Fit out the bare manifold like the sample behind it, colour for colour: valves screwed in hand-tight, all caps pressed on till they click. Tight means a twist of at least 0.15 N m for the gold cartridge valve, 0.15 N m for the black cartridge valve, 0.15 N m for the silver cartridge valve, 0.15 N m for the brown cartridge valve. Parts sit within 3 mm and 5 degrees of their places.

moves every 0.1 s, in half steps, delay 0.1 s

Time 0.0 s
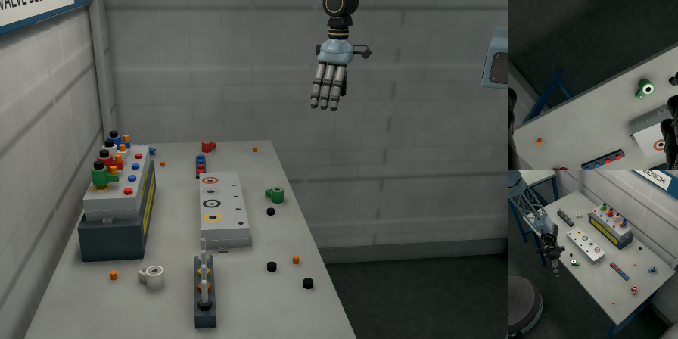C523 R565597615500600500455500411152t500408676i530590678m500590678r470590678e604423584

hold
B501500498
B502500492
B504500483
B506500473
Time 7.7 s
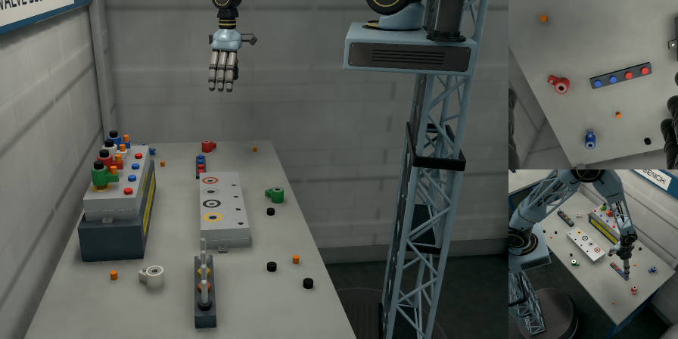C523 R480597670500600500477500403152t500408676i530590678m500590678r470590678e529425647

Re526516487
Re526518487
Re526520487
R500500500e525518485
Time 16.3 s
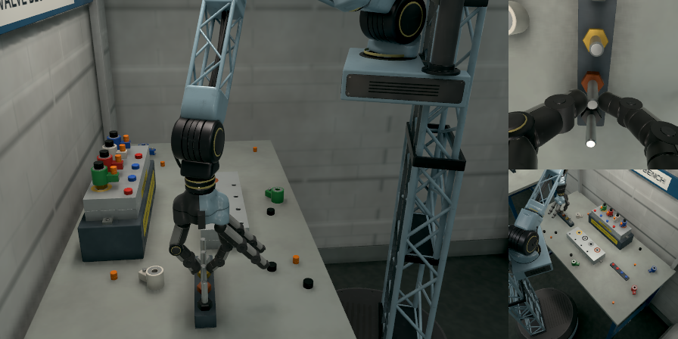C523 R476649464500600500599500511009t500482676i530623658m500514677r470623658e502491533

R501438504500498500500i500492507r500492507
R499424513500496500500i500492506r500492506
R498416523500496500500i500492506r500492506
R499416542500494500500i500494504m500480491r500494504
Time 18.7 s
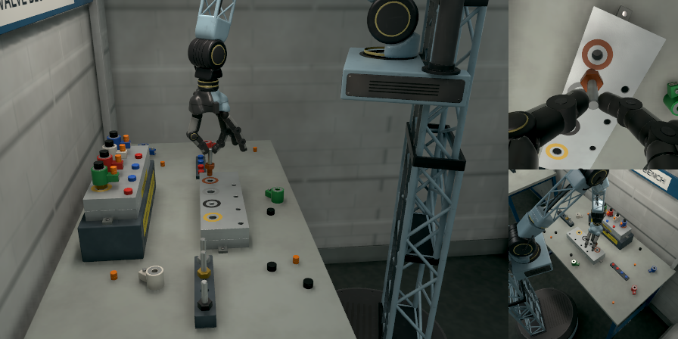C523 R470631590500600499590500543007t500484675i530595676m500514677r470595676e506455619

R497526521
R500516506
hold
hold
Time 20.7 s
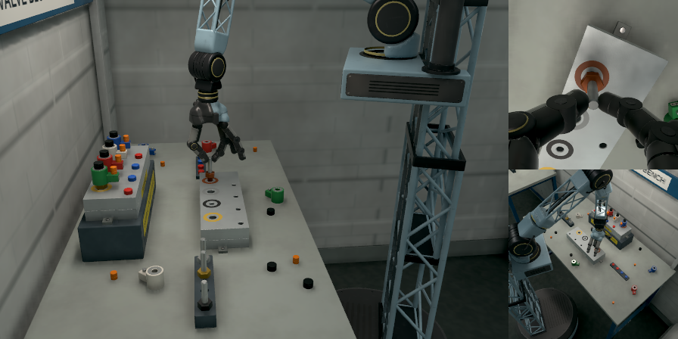C523 R469640594500600500590500544007t500484675i530595676m500514677r470595676e500462620

R498508501
R498510499
R498510499
R498510501
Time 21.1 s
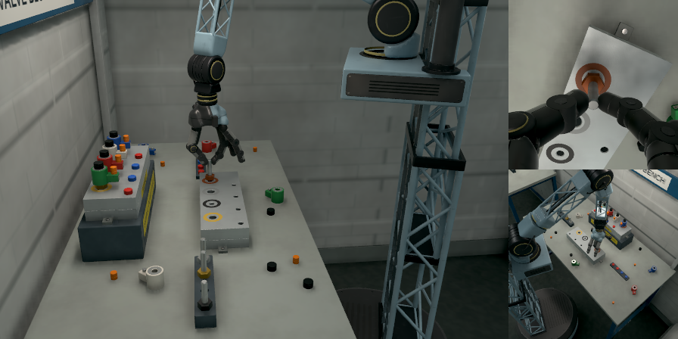C523 R469642594500600500590500544007t500484675i530595676m500514677r470595676e499463620

R499498502
hold
hold
hold
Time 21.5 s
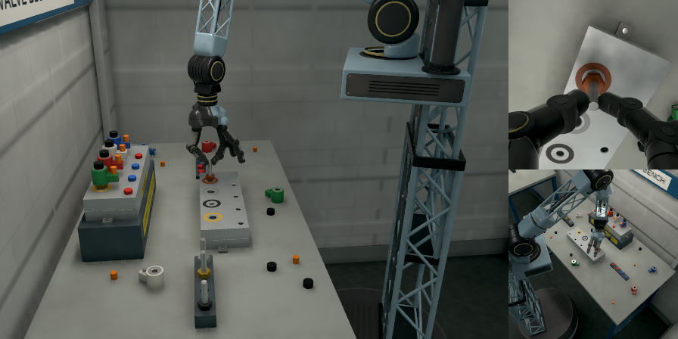C523 R469642594500600500590500544007t500484675i530595676m500514677r470595676e499464619

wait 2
R498500501
R499504502
R497508503
R499510502
R499514502
R498500501
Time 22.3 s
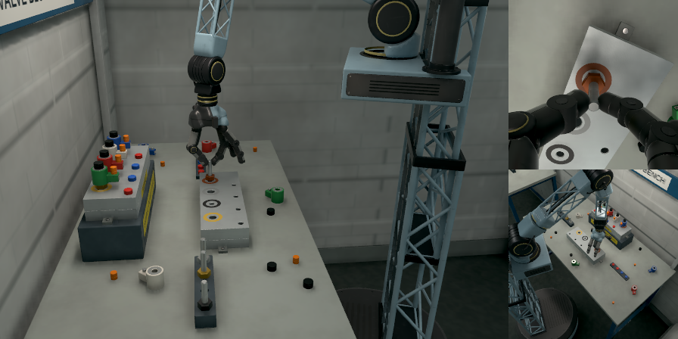C523 R469642594500600500590500544007t500484675i530595676m500514677r470595676e498464619

hold
hold
hold
hold
hold
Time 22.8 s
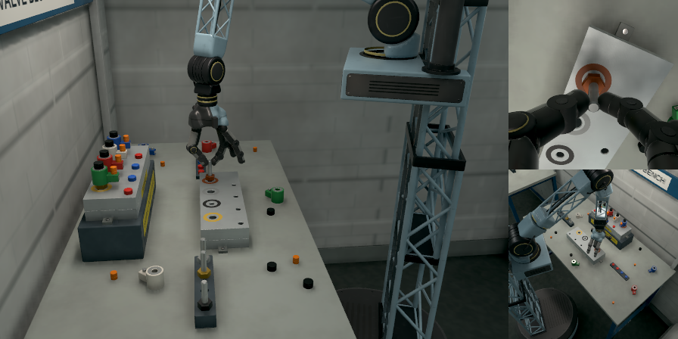C523 R469642594500600500590500544007t500484675i530595676m500514677r470595676e498464619

hold
R498500501500508500500t500517492m500471485
R500500500500524500500t500518492m500469484
R500500500500562500500i500499500r500499500
R499500498500598500500t500519492
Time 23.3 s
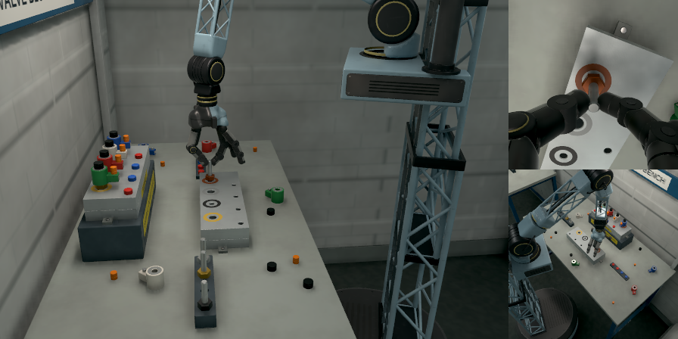C523 R469642594500600500593500537006t500485675i530595676m500514677r470595676e498464618

R499498498501614502500
R498498499501618502500
R497500497500618500500
R495500497500618500500
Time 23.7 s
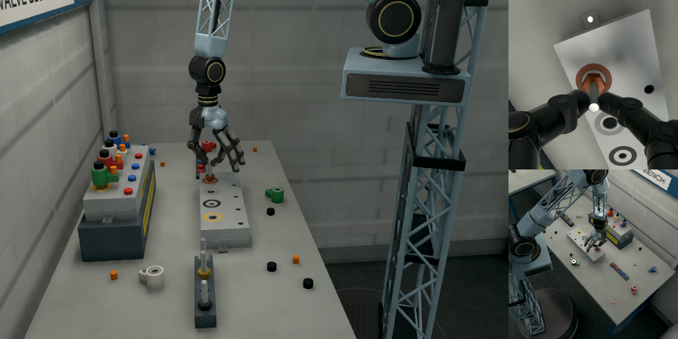C523 R469642594500600500592500462006t500485675i530594676m500514677r470594676e498462608

R495500497500618500500
R493500498500618500500e501498456
R493500498501618502500
R491500498501618502500
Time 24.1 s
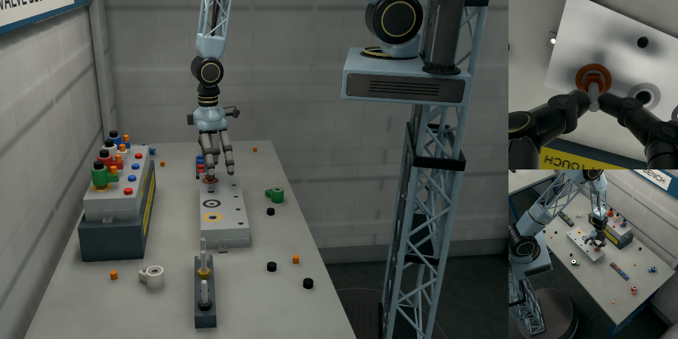C523 R469642594500600500531499405006t500485675i530594676m500514677r470594676e498461600

R492500500500618500500
R490500503500618500500
R490500503501618502500
R490500503501618502500
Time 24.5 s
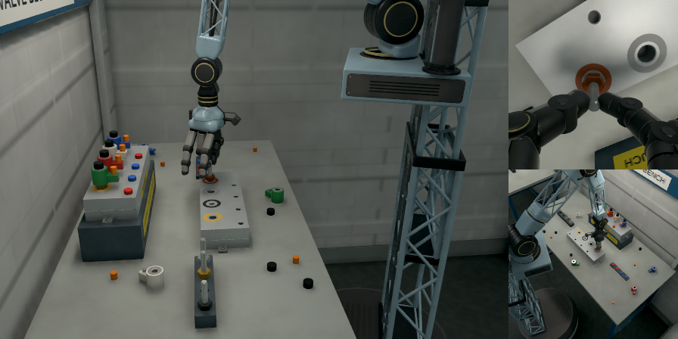C523 R469643594500600500448500414006t500485675i530594676m500514677r470594676e499461593

R491500504500618500500
R491500506500618500500
R493500506502618499500
R494500508502618499500e502510444
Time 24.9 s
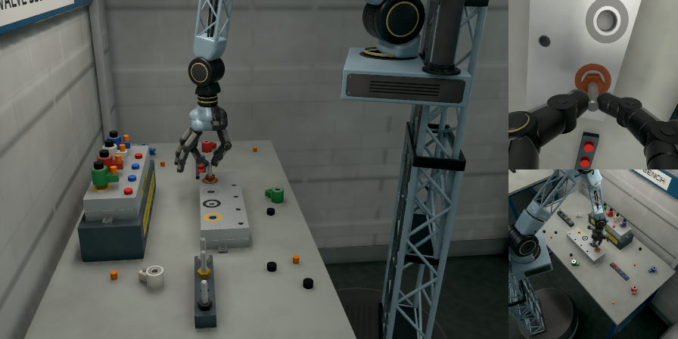C523 R469642594500600499401500483006t500484676i530594676m500513677r470594676e499462586

R496500507501618502500e503510441
R496500509501618502500
R498500509500614500500
R500500506502610499500
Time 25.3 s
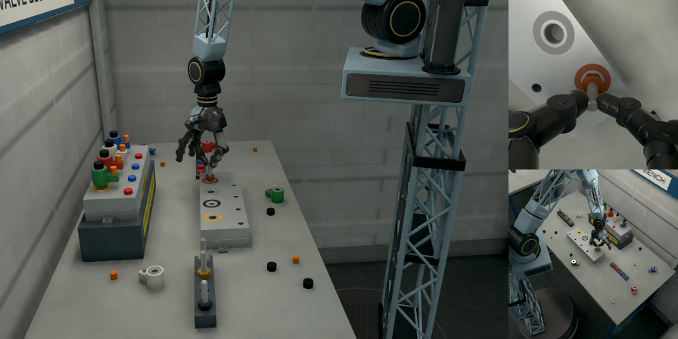C523 R469643594500600499423501564006t500483676i530594676m500513677r470594676e500464574

R500500506502606499500
R502500506502600499500
R502500506500596500500
R501500504500594500500
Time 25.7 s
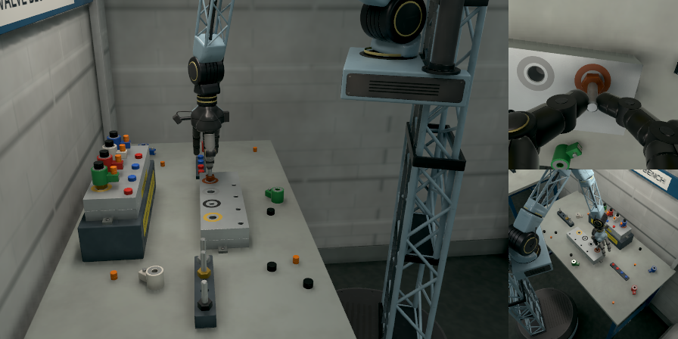C523 R469643594500600499490501599006t500483676i530594676m500513677r470594676e501467562

R501500502502592499500t500521490m500472485e507522448
R501500502502590499500
R500500500500588500500e507522457
R500500500500586500500
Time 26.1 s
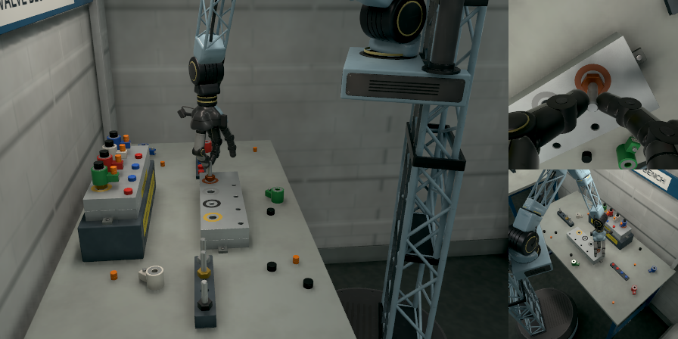C523 R469643594500600500555500584006t500484675i530594676m500513677r470594676e502471552

R500500500500586500500
R499500498500586500500
R499500498500586500500e508518467
R499500498500586500500
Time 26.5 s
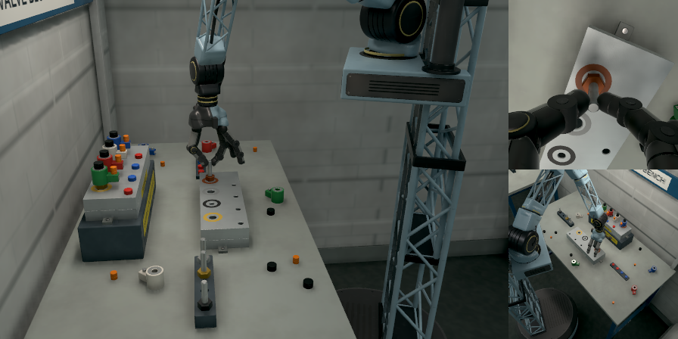C523 R469643594500600499594500535006t500485675i530594676m500514677r470594676e503474546

R499500498500586500500t500517492m500472486
R499500498500566500500t500508497m500487495e505512480
R498500499500536500500t500499500m500499500
R497502497500514500500m500501500
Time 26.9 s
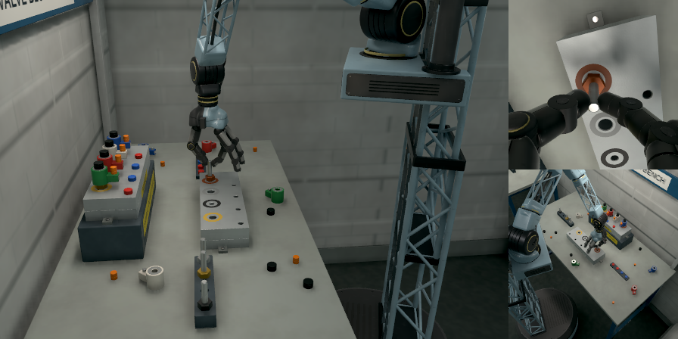C523 R469643594500600500597500477006t500485675i530594676m500514677r470594676e505478540

Rt500499500
R499502498500500500500t500499500m500499499
Rt500497500i500502499m500500499r500502499
Rt500495500m500502499
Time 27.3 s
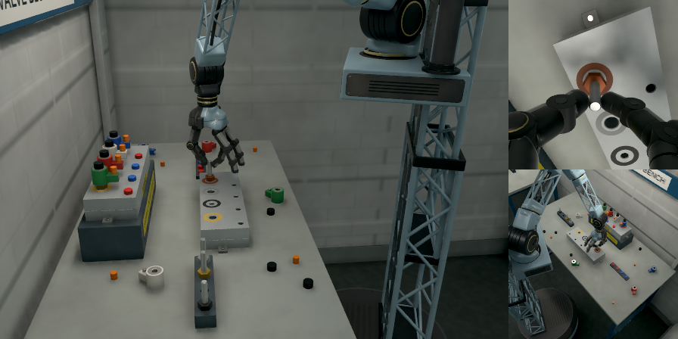C523 R469643594500600500596500471011t500483675i530594676m500518678r470594676e505478539

hold
hold
R501500502500492500500i500507497r500507497
R501500502500482500500t500499500i500515492m500501501r500515492
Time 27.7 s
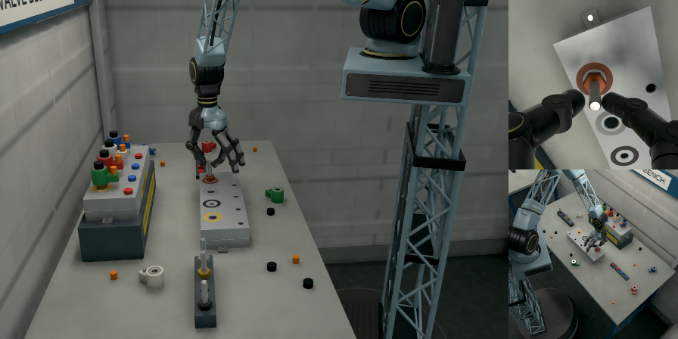C523 R469643594500600500596500471017t500479676i530596675m500519677r470596675e505478539

R501502502500460500500i500517490r500517490
R500500500500434500500t500499500i500516490r500516490e496492516
R500500500500418500500i500513491r500513491
R500498500500412500500i500510492r500510492e494486526
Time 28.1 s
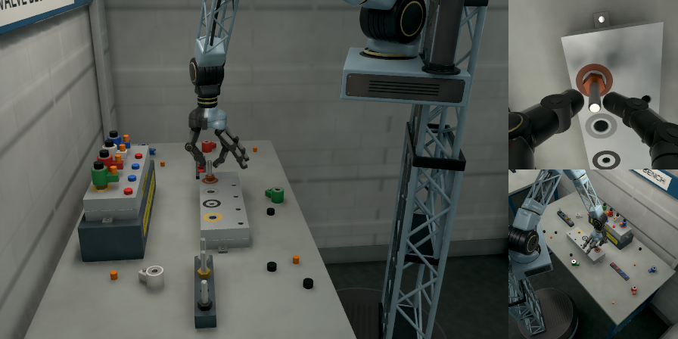C523 R469643594500600500600500499019t500478676i530613666m500520678r470613666e504477542

R501500502500412500500i500507494r500507494
R500498500500414500500i500505496r500505496e495484528
R500500500500414500500
R500500500500414500500e494484531
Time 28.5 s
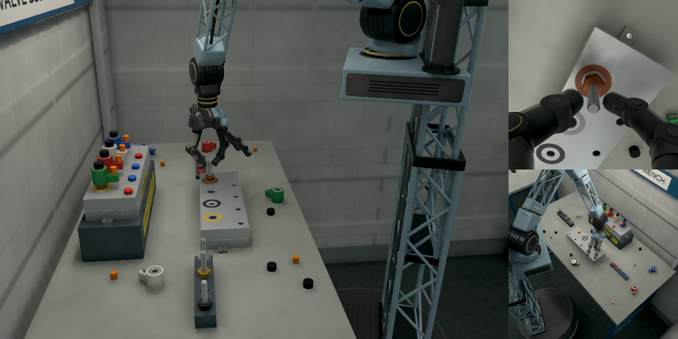C523 R469643594500600500580500559019t500478676i530624658m500520678r470623658e503474547

R499498502498414501500
R500498500498412501500e494484539
R501500502500410500500
R500500500500408500500
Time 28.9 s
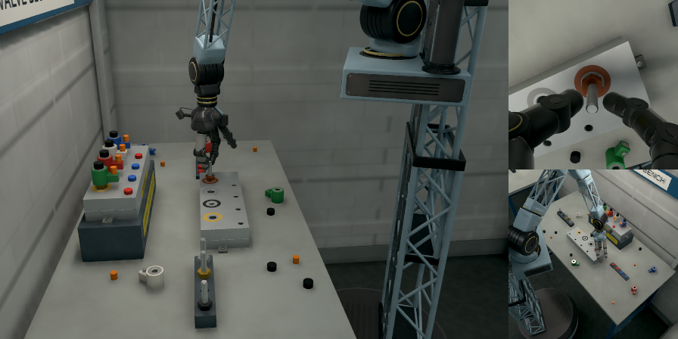C523 R469643594500600500529500596019t500478676i530625657m500520678r470625657e502470555

R498498501500404500500
R499498504500400500500
R501500502500398500500
R500500500500394500500
